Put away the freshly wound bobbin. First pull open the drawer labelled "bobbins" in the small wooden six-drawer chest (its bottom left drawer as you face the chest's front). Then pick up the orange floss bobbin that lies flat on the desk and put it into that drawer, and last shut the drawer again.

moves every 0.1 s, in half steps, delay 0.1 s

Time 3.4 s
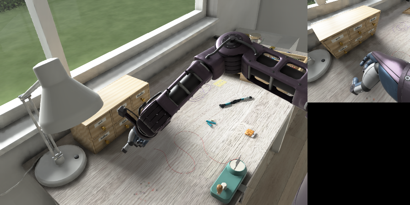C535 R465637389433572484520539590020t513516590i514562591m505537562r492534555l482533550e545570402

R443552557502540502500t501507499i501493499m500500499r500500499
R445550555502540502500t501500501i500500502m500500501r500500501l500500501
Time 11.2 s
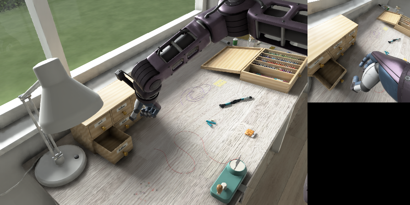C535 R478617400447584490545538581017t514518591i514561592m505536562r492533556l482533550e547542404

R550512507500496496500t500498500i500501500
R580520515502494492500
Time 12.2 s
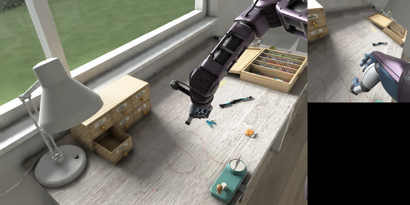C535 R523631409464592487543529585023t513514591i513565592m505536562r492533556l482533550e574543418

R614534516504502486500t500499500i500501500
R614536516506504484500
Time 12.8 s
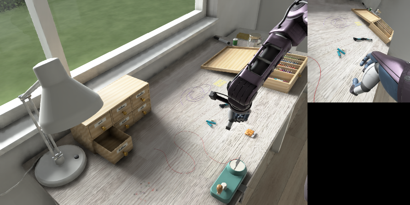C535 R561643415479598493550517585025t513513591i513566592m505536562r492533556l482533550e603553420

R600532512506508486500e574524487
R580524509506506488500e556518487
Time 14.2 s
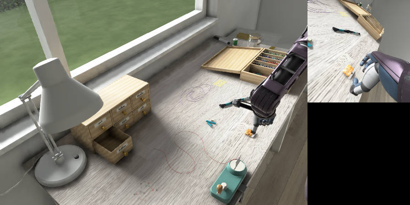C535 R579649417487599497555510583025t513513591i513566592m505536562r492533556l482533550e615557418

R484528512508504488500e432512511
R482534512510506488500e426516509
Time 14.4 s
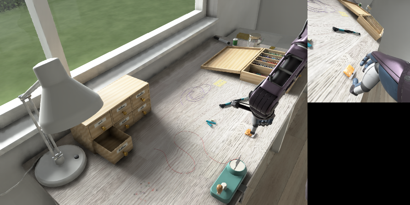C535 R578652419491600499557506582025t513513591i513566592m505536562r492533556l482533550e609558419

R486534508508504492500e444520503
R492530504504502496500e472522499
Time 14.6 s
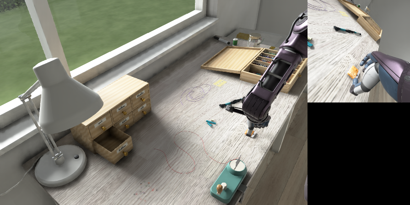C535 R577655420494600502558502581025t513513591i513566592m505536562r492533556l482533550e603559420

R498526500e490522496
R500514498e500516496
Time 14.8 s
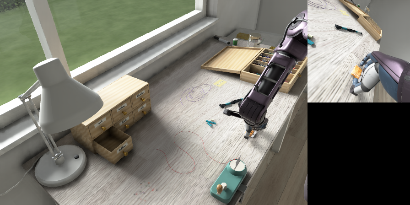C535 R577658420495600503558501581025t513513591i513566592m505536562r492533556l482533550e601562419

hold
hold
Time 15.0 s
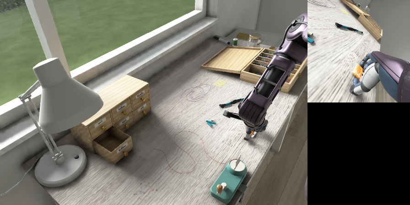C535 R577659420495600503558501581025t513513591i513566591m505536562r492533556l482533550e601562419

Rt501505500i501495500
hold
hold
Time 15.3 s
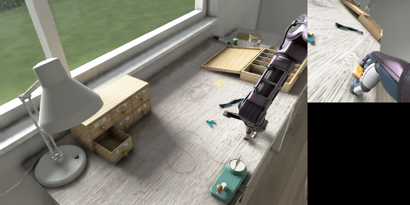C535 R577659420495600503558501581022t514515591i514564592m505536562r492533556l482533550e601562419

Ri500495500
Ri500495500
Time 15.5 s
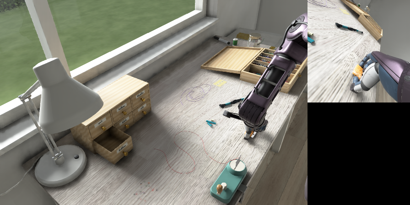C535 R577659420495600503558501581018t514518591i514561591m505536562r492533556l482533550e601563419

Ri500495500
Rt499499499i500499499
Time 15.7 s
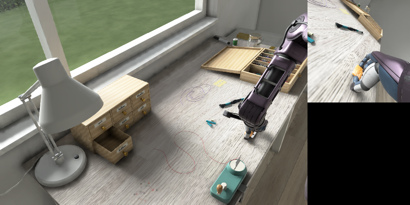C535 R577659420495600503558501581017t514518591i514559592m505536562r492533556l482533550e601562419

Rt500502499i501497499m500500499r500500498l500500498
Rm500500498
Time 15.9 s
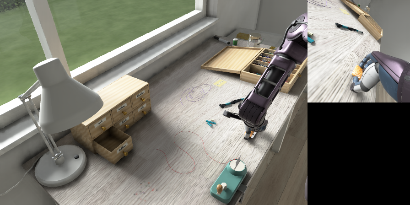C535 R577659420495600503558501581018t514517591i514558591m505536562r492533556l482533550e601562419

Rt501505499i501496499m500500497r500500497
Ri500495499l500500498
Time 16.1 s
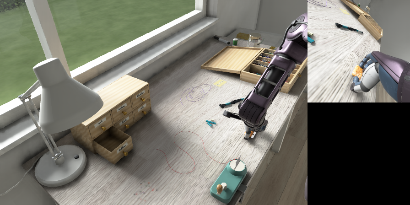C535 R577659420495600503558501581016t514518591i515558591m505536561r492533554l482533549e601562419

Rt500504499m500500498r500500498
Rr500501498
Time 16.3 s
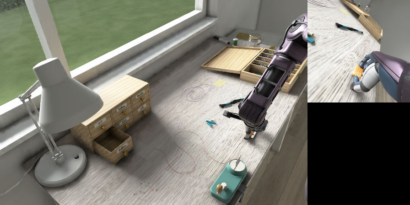C535 R577659420495600503558501581016t514519590i514558591m505536559r492533552l482533547e601562419

Rm500501499l500501499
hold
R500500500
R500496500e512500500
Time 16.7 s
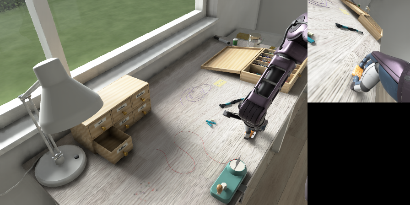C535 R576659420495600503558501581016t514519591i514558591m505537558r492534551l482534547e602562419

R500490500498498500500e522496500
R500482500496498502500e528492499
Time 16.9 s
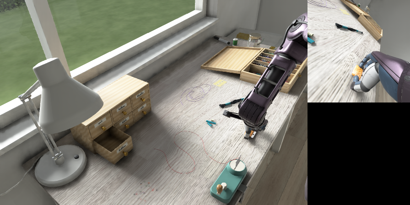C535 R576658420494600503558501581015t514519591i514558592m505537558r492534551l482534546e603562419

R500472500494496504500t500506498i501493498m500500499r499501499l500500499
R500466498492494504500
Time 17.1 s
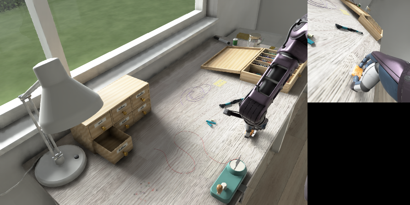C535 R576656420494600501557503582015t514519591i514558592m505537558r492534551l482534546e606561419

R500462498492494504500t500507498i501492497m500500498r500501498l500500498
R500466498494496504500
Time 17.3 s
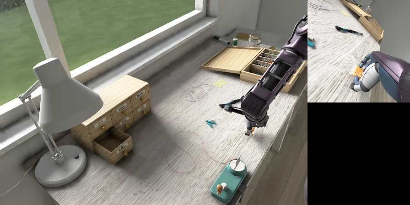C535 R577654420492600499556505583015t514520591i514558592m505537557r491535551l482534546e608560419

R500478500496498504500t501508497i502490496m500500498r500501498l500501498
hold
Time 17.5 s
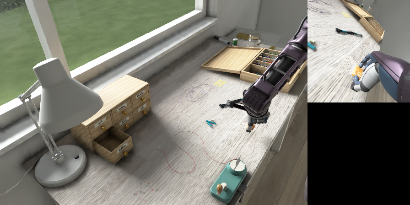C535 R577650420491599496554509583015t514520591i514557592m505537556r492535549l482534545e613557418

Rt501509497m500500498r500501498
hold
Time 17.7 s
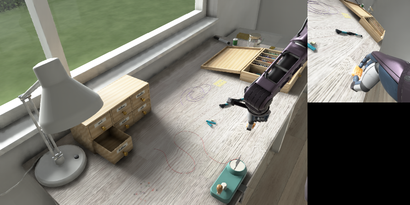C535 R577649420490599495554509584015t515520591i515557592m505537555r492536548l482535544e613557418

hold
R478494494500496500500
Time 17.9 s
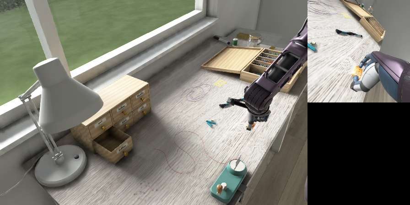C535 R576649420490599495554509584015t515519591i515557592m505537554r492536548l481535543e613557418

R454486491500490502500
R426478487498484504500e450492509
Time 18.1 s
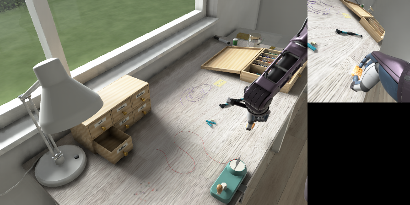C535 R574649420490599495553510584015t515519591i515557592m505537554r492537547l481535543e610557419

R408474486498482506500m500501499l500500499e436484511
R394468484498480508500
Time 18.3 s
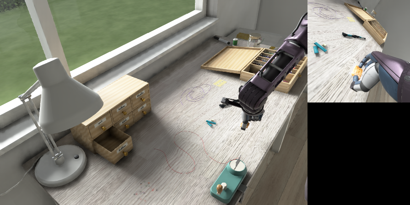C535 R566646419488599494548511587015t515519591i515557592m505537554r492537547l481535543e604555420

R392468484498478508500
R392468484498478506500
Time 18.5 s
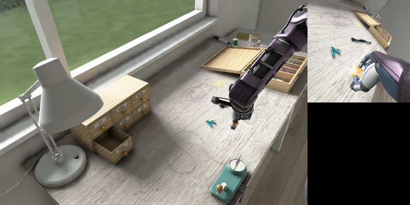C535 R555643417486599492541513590015t515519591i515557592m505538553r492537547l481535543e597554421

R392470484498478506500e426488497
R388472482498478506500e422488493
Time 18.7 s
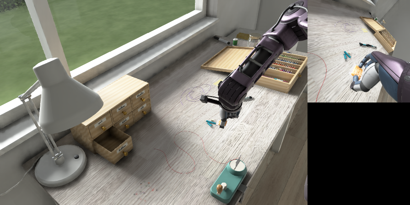C535 R545640416485598491534514593015t515519591i515557592m505538553r492537547l481535543e589553421

R386472480500480508500e412476488
R388478480500480508500e410476482
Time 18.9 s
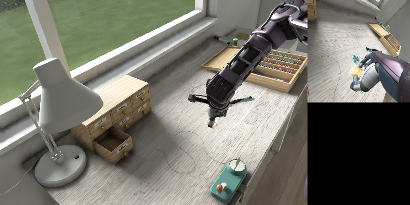C535 R533638414484598489526515595015t515519591i515557592m505538553r492537547l481535543e581552420

R390482482502482506500e416484478
R390486482502482506500e421498473
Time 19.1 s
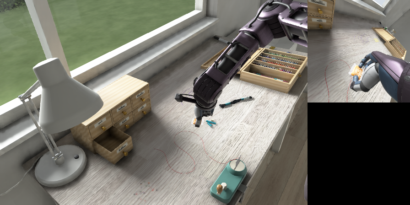C535 R522636413482598488520516597015t515519591i515557592m505538553r492537547l481535543e572550417

R392488480504484506500e425504469
R390490480504484506500e423508463
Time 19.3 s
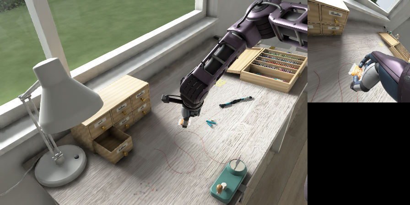C535 R511634411481597488514515598015t515519591i515557592m505538553r492537547l481535543e564550415

R386496480504484504500e419510455
R386500480506486504500e421516449
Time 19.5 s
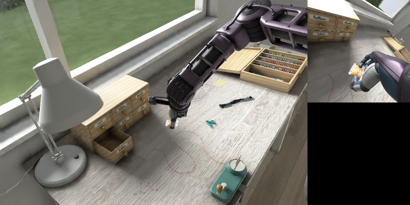C535 R499634410481597488508514599015t515519591i515557592m505538553r492537547l481535543e556551410

R386502480508486504500e421522441
R388504480508488504500e427532435
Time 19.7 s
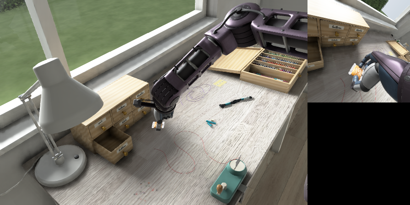C535 R488634408481597489504512599015t515519591i515557592m505538553r492537547l481535543e548553405

R388508480508488504500
R396512480508488504500
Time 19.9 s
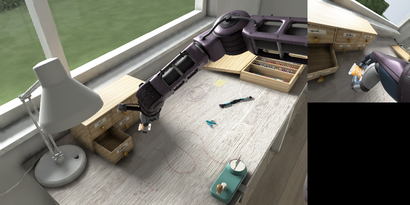C535 R476634406480598490499510600015t515519591i515557592m505538553r492537547l481535543e541556398

R404510480508490504500
R424508483508492504500
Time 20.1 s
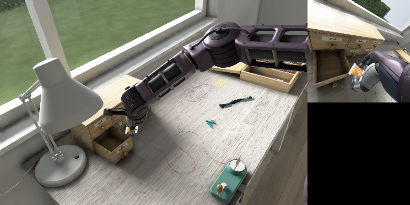C535 R466636405480598491495508600015t515519591i515557592m505538553r492537547l481535543e534560389

R446506489
R472504497504498502500e485528458
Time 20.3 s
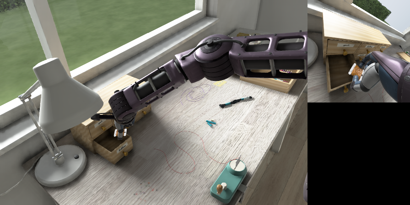C535 R459636403480598493492506600015t515519591i515557592m505538553r492537547l481535543e530564382

R490502498e498520482
hold
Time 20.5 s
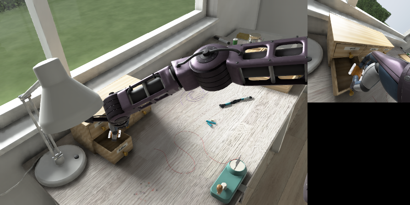C535 R456636403479598493492505600015t515519591i515557592m505538553r492537547l481535543e530565380

hold
hold
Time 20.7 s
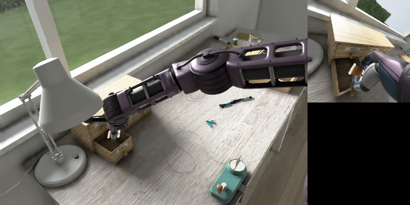C535 R456637403479598494492505600015t515520591i515557592m505538553r492537547l481535543e530566380

hold
hold
R502500500
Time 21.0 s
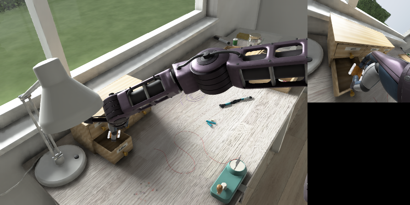C535 R456637403479598494492504600015t515520591i515557592m505538553r492537547l481535543e530566380

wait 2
R502498498
hold
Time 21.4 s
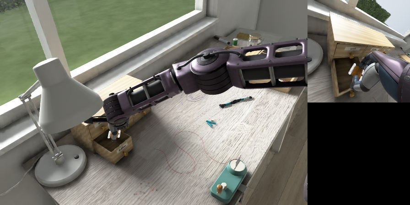C535 R456637403479598494492504600015t515520591i515557592m505538553r492537547l481535543e530566380

hold
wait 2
R502498498e502502508
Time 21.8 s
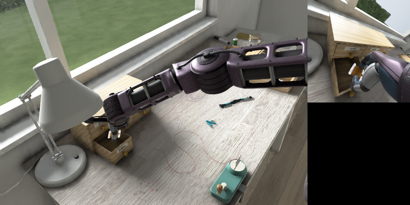C535 R456637403479598494492504600015t515520591i515557592m505538553r492537547l481535543e530566380

Re502504512
Re502506514
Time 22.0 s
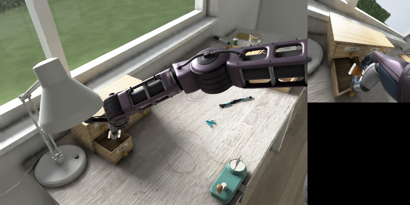C535 R457637403479598494492504600015t515520591i515557592m505538553r492537547l481535543e530566381

R500496498e502506512
R500496498e502510514
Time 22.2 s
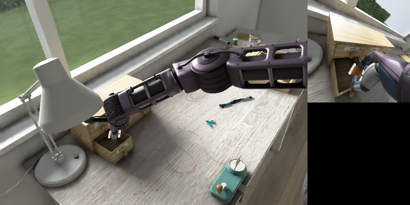C535 R456637403479598494492504600015t515520591i515557592m505538553r492537547l481535543e531567382

Re504512516
Re504514516
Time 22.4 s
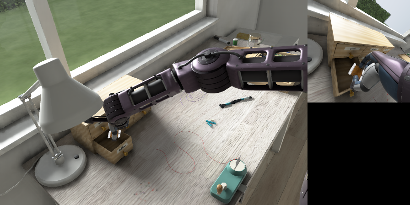C535 R456637403479598494492504600015t515520591i515557592m505538553r492537547l481535543e531568384

Re504514514
Re504514514
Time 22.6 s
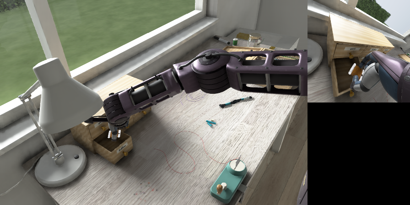C535 R456636403479598494492504600015t515520591i515557592m505538553r492537547l481535543e532570386

Re504516514
Re504518512
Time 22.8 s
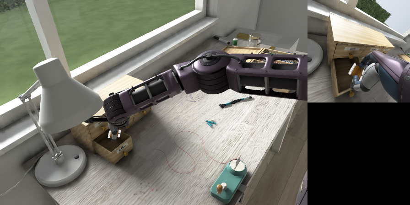C535 R456637403479598494492504600015t515520591i515557592m505538553r492537547l481535543e532571387

Re504518510
Re502516508
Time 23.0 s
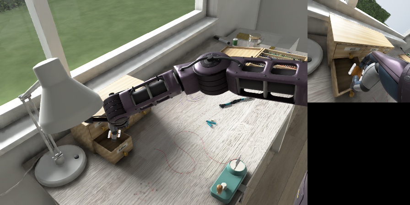C535 R456636403479598494492504600015t515520591i515557592m505538553r492537547l481535543e532573388

Re502516508
Re502520508
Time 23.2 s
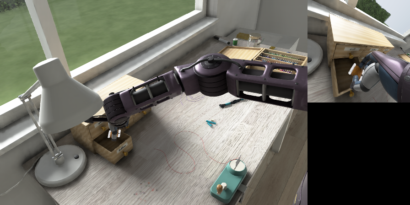C535 R456637403479598494492504600015t515520591i515557592m505538553r492537547l481535543e533575389

Re502520506
R502500498e502518506
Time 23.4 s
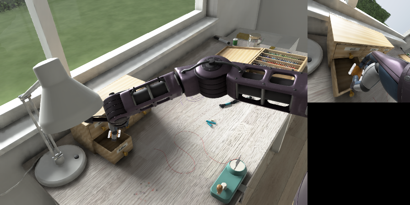C535 R456637403479598494492504600015t515520591i515557592m505538553r492537547l481535543e533577390

Re502516504
Re500514502
